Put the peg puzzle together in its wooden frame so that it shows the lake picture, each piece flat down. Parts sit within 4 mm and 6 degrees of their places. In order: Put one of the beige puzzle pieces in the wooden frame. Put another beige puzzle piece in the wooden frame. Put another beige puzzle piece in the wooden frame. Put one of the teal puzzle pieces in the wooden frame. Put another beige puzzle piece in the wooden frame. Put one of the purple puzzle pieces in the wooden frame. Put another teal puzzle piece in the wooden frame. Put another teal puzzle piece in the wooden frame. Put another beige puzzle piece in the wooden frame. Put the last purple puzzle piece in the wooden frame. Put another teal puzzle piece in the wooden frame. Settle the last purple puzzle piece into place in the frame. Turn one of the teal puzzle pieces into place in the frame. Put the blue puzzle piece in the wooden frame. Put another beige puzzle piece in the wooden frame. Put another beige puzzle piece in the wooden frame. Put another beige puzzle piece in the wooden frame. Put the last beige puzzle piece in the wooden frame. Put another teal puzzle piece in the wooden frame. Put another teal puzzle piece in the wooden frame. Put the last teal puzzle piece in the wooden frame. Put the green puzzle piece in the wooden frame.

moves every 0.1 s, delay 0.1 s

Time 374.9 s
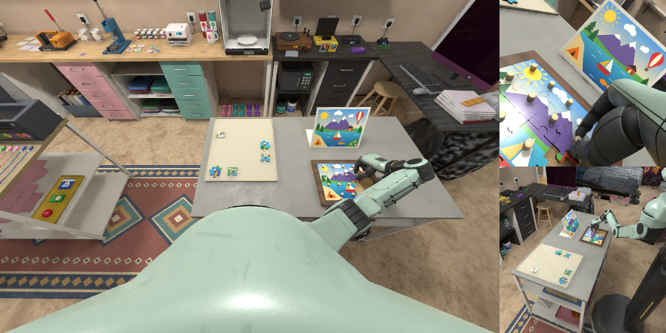C557 R637686357499600504482496598000t520543649i522569650m508553578r486551570e567626284 E500557

hold
R497502499
hold
R498503500i500494498m500500501r500499500
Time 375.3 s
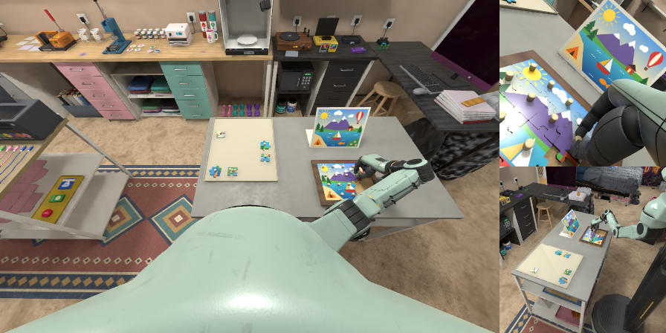C557 R637686357499600504483496598000t520543649i522569650m508553578r486551570e567626283 E500557

Rt502508498i501492498m500501500r500500499
R498500500t501509497i501491497m500501499
R498500499t502510497i502490497r500501498
Rm500500498
hold
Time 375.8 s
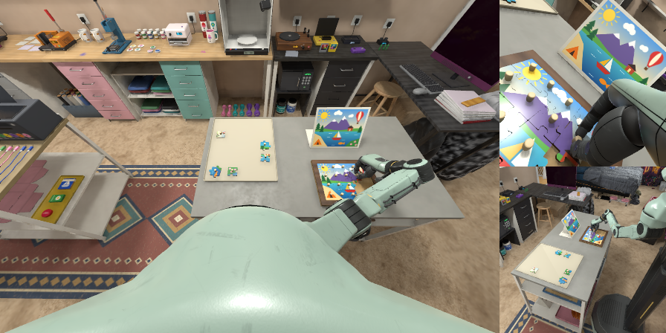C557 R637686357499600504483496598000t520543649i522568650m508554577r486552568e567626283 E500557

Ri501491497
hold
Ri501492497
Rt501506498i501495498
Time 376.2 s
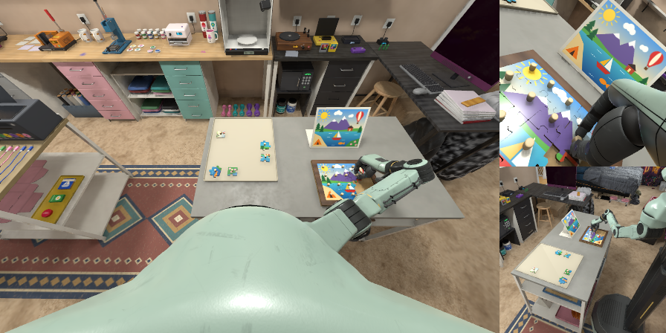C557 R637686357499600504483496598000t520543649i522569650m508554576r486552568e567626283 E500557

Rm500500501r500499501
R497499499m500499502r500499502
Ri500495499
R498499500
R498499500
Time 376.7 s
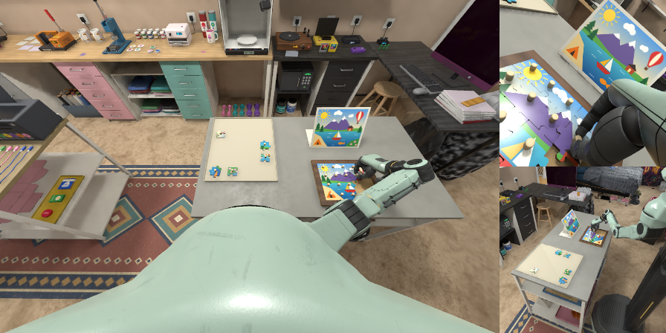C557 R637686357499600504483496598000t520543648i521569650m508553578r486551569e567626283 E500557

hold
hold
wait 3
R498501499
R498501499500499500500
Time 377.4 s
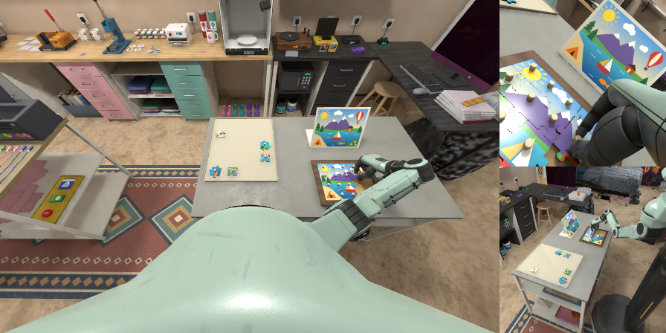C557 R637686357499600504483496598000t520543648i521569650m508553578r486551569e567626283 E500557

R498501499
R497501500
R497501500
R497501500500499499500
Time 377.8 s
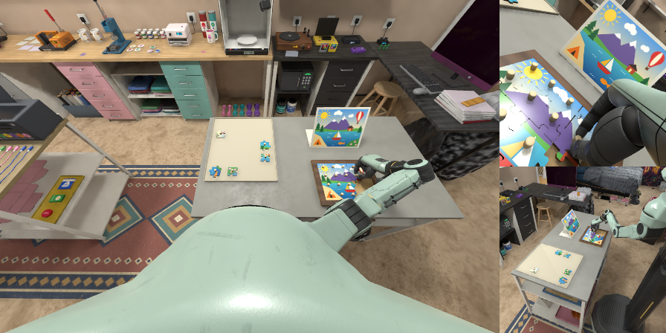C557 R637686357499600504482496598000t520543648i521569650m508553578r486551569e567626283 E500557

hold
R498501500500499500500
hold
R497501499
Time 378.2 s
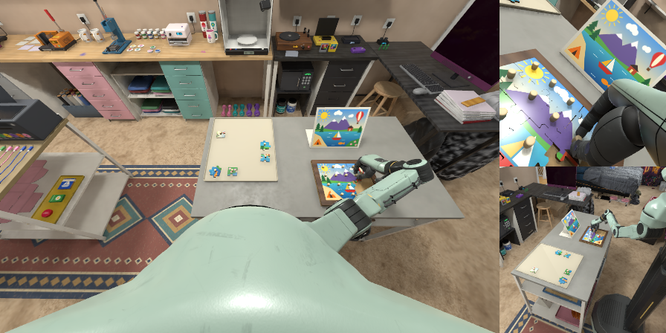C557 R637687357499600504481496598000t520543648i521569650m508553578r486551569e568625284 E500557

R497501499
hold
Rt500506498i501492497
Rt500505499i501493498
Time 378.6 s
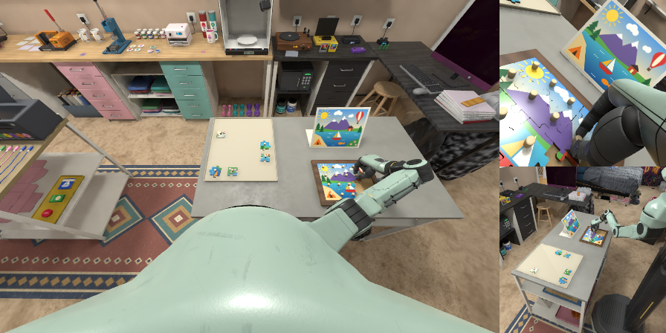C557 R637687357499600504481496598000t520542649i521570650m508553578r486551569e568625284 E500557

Rt500504499i501495498
Rt500501500i500499500
Rt501500500i500501500
Ri500501500
Rt501499500i500501500
Rt500499500i500501500
Rt500496500i499504500
Rt500491500i499508500m500500502r500499503
Rt500489500i499508500m500501505r500499506
Rt499490500m500499505r500498508
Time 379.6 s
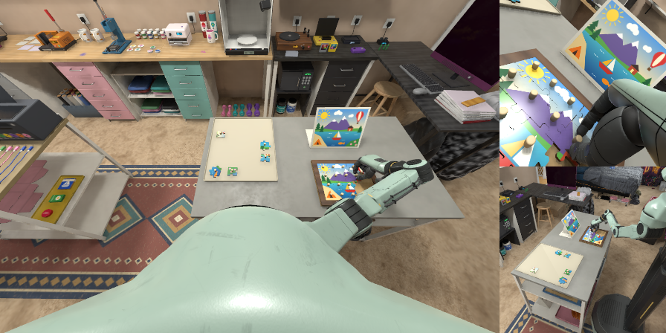C557 R637687357499600504481496598009t520537649i521576650m508553579r486550571e567625284 E500557

Rt499493500m500500503
Rt500501500m500500503r500499504
Rt500503500
Rt500504500i500499500m500500503
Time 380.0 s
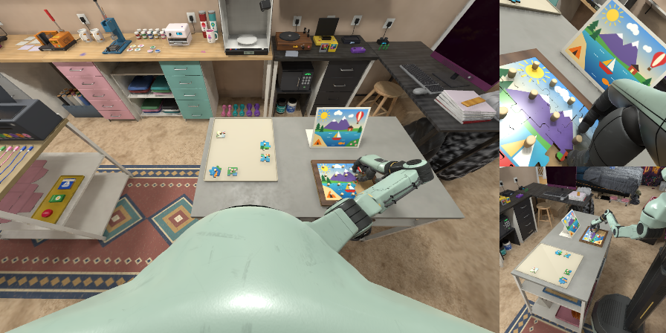C557 R637687357499600504481496598017t519530649i520580650m508553584r486548579e567625284 E500557

Rm500500503r500500501
hold
Rm499500503
hold
R498498499
R498496499m500500501
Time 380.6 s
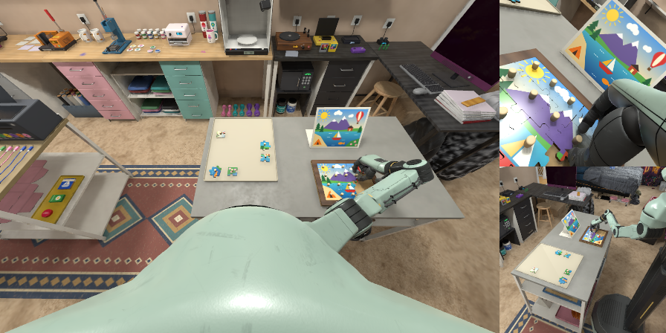C557 R637687357499600504481496598014t519533649i521579650m508553589r486548580e567625284 E500557

R498494499
R497492500
R497490500
R498488500
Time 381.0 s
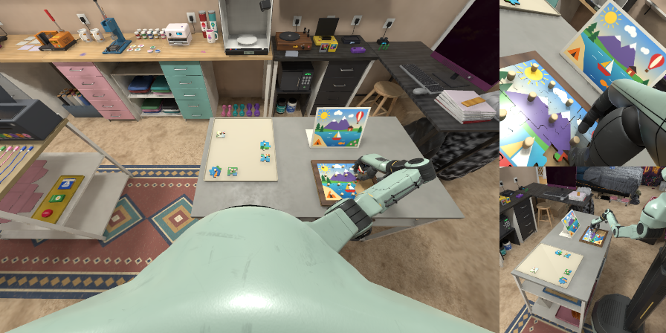C557 R637684357499600504481496598014t519533649i521579650m508553589r486548580e567626284 E500557

R497486500
R492486501500502500500
R483489503500505500500
R471494505499505500500
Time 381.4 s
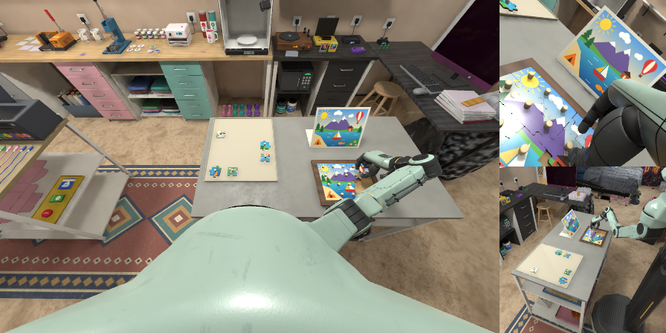C557 R635678358500600504483496598014t519533649i521579650m508553589r486548580e564629283 E500557

R462498506499505500500
R456500508500505500500
R453501508500504501500
R451501509499503501500
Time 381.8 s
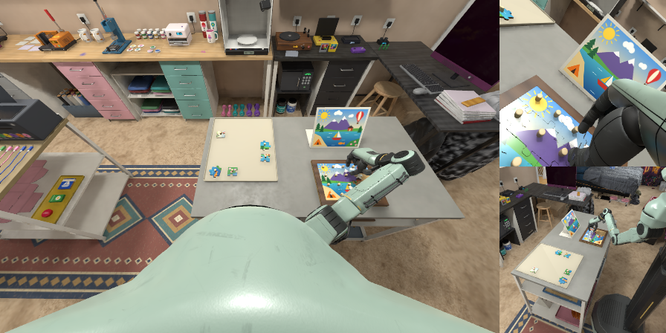C557 R618677360500600504491496600014t519533649i521579650m508553589r486548580e550642281 E500557

R452501510499503500500
R452501509500503500500
R452501509500503501500
R452501509500503501500
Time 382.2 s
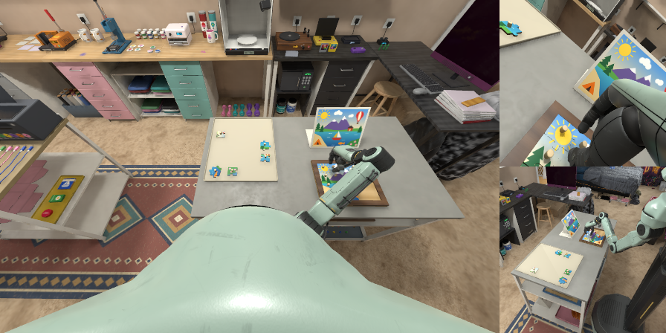C557 R598677364501600504496496600014t519533649i521579650m508553589r486548580e536651280 E500557

R453501509500504501500
R453501510499503501500
R452502512499503500500
R453502513500503500500
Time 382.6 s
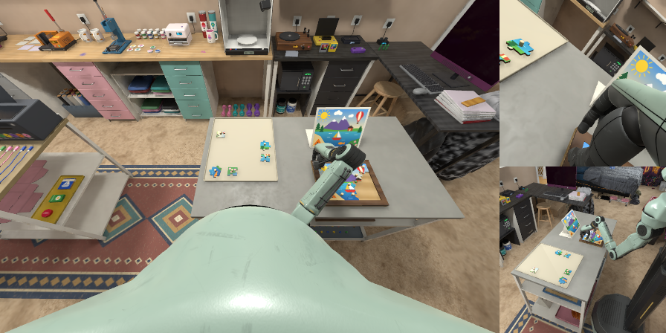C557 R577676368500600503502497600014t519533649i521579650m508553589r486548580e524656278 E500557

R454501513500503500500
R454501513500504500500
R453501514500504501500
R454501516500504501500
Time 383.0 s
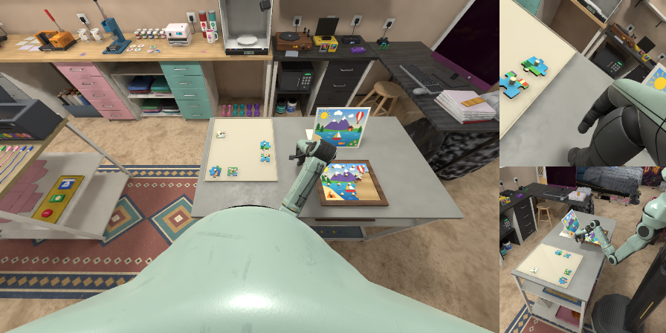C557 R557677374501600503508497600014t519533649i521579650m508553589r486548580e514659277 E500557

R455501518500504500500
R455501520500504500500
R455501521500503500500
R456501522500503500500
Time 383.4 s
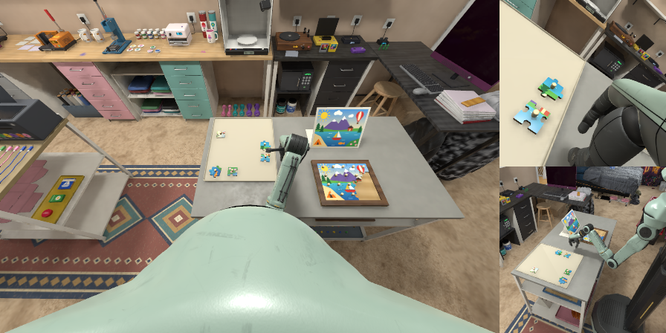C557 R538677381501600503514497599014t519533649i521579650m508553589r486548580e507659279 E500557

R456501523500503501500
R457501524500503501500
R457502524500503500500
R458502525501503500500
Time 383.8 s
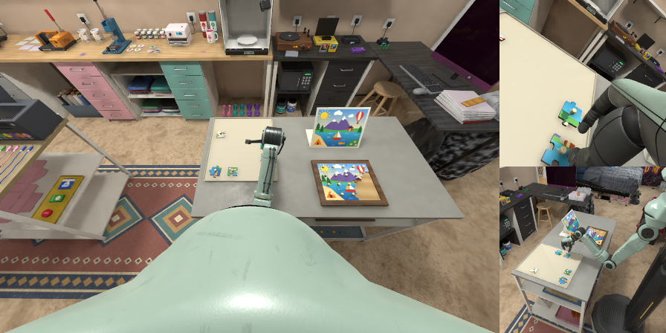C557 R519677391500600502519498598014t519533649i521579650m508553589r486548580e501657286 E500557

R458501525501503500500
R458501526500504500500
R458502527500504500500
R458503526501503500500
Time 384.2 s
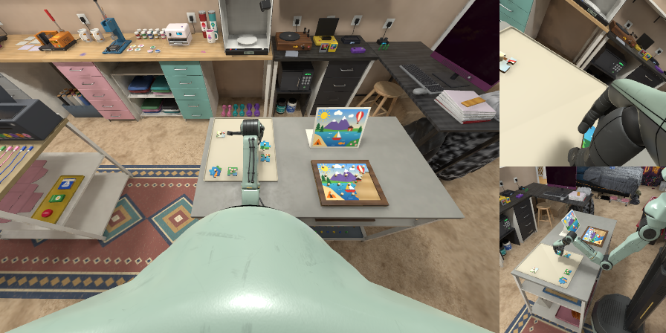C557 R500677403501600501524498597014t519533649i521579650m508553589r486548580e493653295 E500557

R459503526501503500500
R459502526500503500500
R460502527500504500500
R460504527501504500500
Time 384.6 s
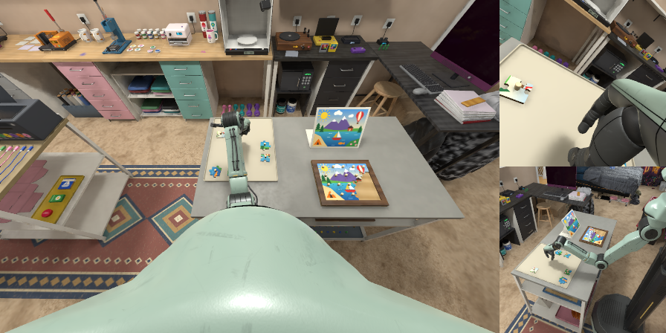C557 R482678414501600501529499596014t519533649i521579650m508553589r486548580e485646305 E500557

R460505527501504500500
R461504527501504501500
R463504526501505501500
R469505523501506500500
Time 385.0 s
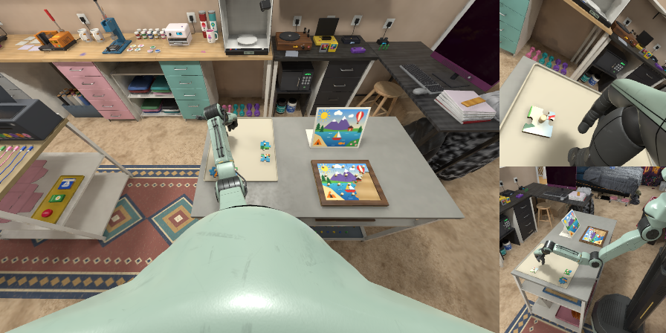C557 R465679425500600501535499593014t519533649i521579650m508553589r486548580e475634315 E500557

R475506520501505500500
R484509513501504500500
R492512506500504500500
R497514503
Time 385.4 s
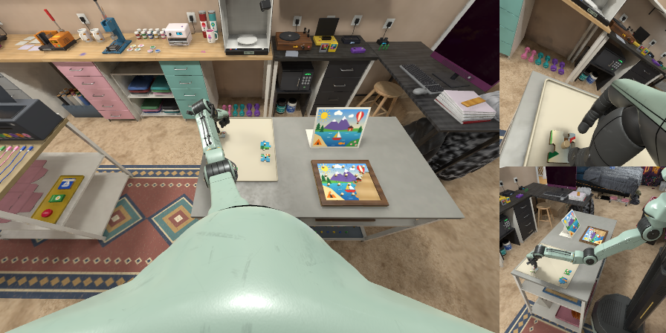C557 R456682432501600501542499591014t519533649i521579650m508553589r486548580e469625321 E500557

R499513502
R500512501
R500510501
R499507501
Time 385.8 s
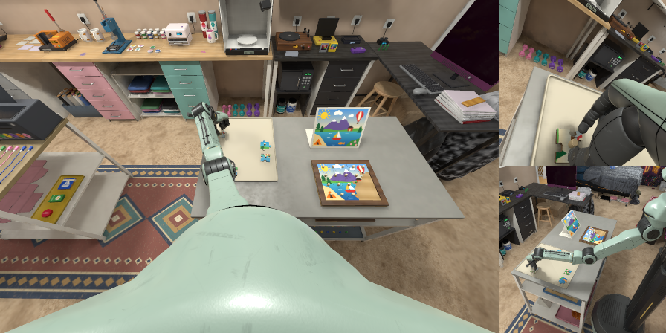C557 R456687432501600501544499590014t519533649i521579650m508553589r486548580e469625322 E500557

R499506501
R499505501
hold
hold
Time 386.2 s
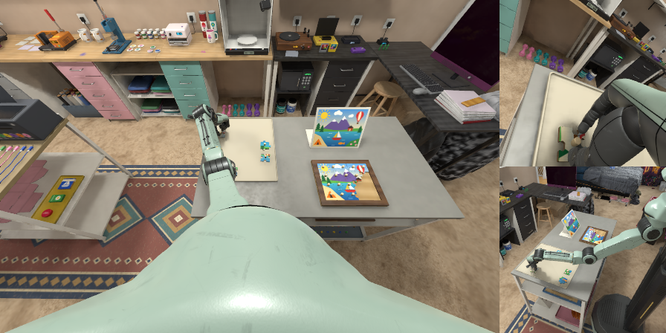C557 R456688432501600501544499590014t519533649i521579650m508553589r486548580e469625322 E500557

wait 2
R499502501
R499503502
R499503502
hold
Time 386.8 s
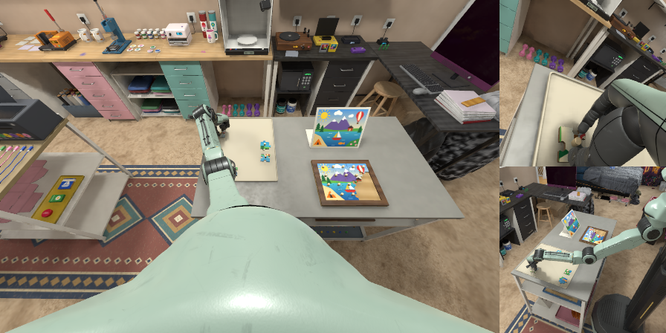C557 R456689433501600501544499590014t519533649i521579650m508553589r486548580e469625322 E500557

hold
R499502500t500503500i500496500
R498503500501500500500t500505500i500494500
R498503500i500494500
Rt500504500i501494500
Rt500504500i501494500
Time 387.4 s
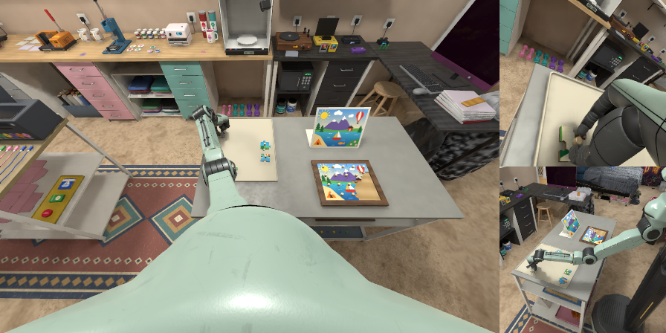C557 R456689432500600502544498590006t519537649i521573651m508553589r486548580e469626321 E500557

Rt500504500i501494500
Rt500504500i501494500
R499501501t500500499i500497500
R499498501t501505499i501494498m500500499r500500499
